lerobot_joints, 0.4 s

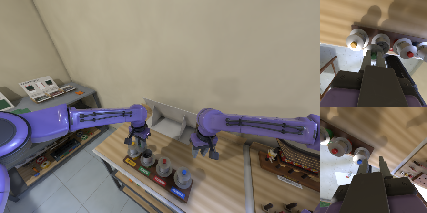R joints 146 61 41 129 -42 -93 83, 389 -241 242, 0 0 -100, 0 -100 0, 32. L joints 123 9 52 87 -30 -78 39, 509 18 211, 0 1 -100, -65 -76 -1, 18. Torso joints 760. Base. Camera 136 -16 713, 80 -14 -58, -18 -98 0
{"right_j1.pos": 145.8, "right_j2.pos": 61.5, "right_j3.pos": 40.7, "right_j4.pos": 129.2, "right_j5.pos": -42.2, "right_j6.pos": -93.1, "right_j7.pos": 82.6, "right_grip.pos": 34, "left_j1.pos": 123.5, "left_j2.pos": 8.9, "left_j3.pos": 52.1, "left_j4.pos": 86.6, "left_j5.pos": -29.6, "left_j6.pos": -77.9, "left_j7.pos": 39.1, "left_grip.pos": 20, "t1.pos": 760.4, "forward.pos": 0.0, "left.pos": 0.0, "turn_left.pos": 0.0}

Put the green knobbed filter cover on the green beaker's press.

{"right_j1.pos": 145.8, "right_j2.pos": 61.5, "right_j3.pos": 40.7, "right_j4.pos": 129.3, "right_j5.pos": -42.2, "right_j6.pos": -93.1, "right_j7.pos": 82.6, "right_grip.pos": 34, "left_j1.pos": 122.1, "left_j2.pos": 4.8, "left_j3.pos": 51.8, "left_j4.pos": 88.1, "left_j5.pos": -31.6, "left_j6.pos": -73.0, "left_j7.pos": 41.8, "left_grip.pos": 8, "t1.pos": 760.3, "forward.pos": 0.0, "left.pos": 0.0, "turn_left.pos": 0.0}
